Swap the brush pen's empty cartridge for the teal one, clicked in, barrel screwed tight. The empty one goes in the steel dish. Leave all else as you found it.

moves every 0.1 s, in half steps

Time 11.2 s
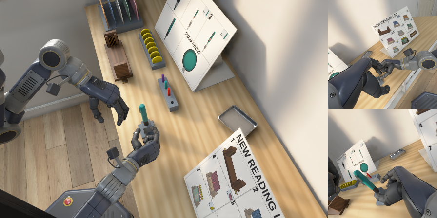C557 R473699356486534593599500515019t515523625i515570626m506544574r490540566l479539560e415671238 L451670349501595468400504508041t515481624i524426625m507425625r490459566l479461560e369668345

L533486471487502490500e537510473
L537482475490502490500e542510479
L539478479492504489500e544510485
L538476484496504488500e546508491
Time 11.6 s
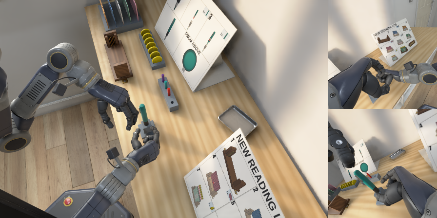C557 R473699355486534593599500515019t515523625i515570626m506544574r490540566l479539560e415671238 L460666343507591460401512510041t515481624i524426625m507425625r490459566l479461560e378670340

L537476490499504488500e543508498
L536474495500504487500e544506505
L536474501503504488500
L532478506507504490500
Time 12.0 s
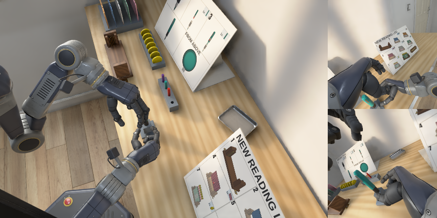C557 R473699355486534593599500515019t515523625i515570626m506544574r490540566l479539560e415671238 L469661343514591460403521513041t515481624i524426625m507425625r490459566l479461560e387672341

L529480509510506493500e536502525
L525484514512504493500e532500533
L521490522515502497500e525500537
L515494521516504498500e520498540
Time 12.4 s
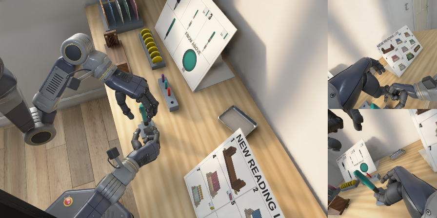C557 R473699355486534593599500515019t515523625i515570626m506544574r490540566l479539560e415671238 L475657346517593468405523518041t515481624i524426625m507425625r490459566l479461560e394672348

L511496524516504498500e513496540
L507502527516502501500e508494541
L502506526516502505500e504494542
L497512527516502505500e500492540
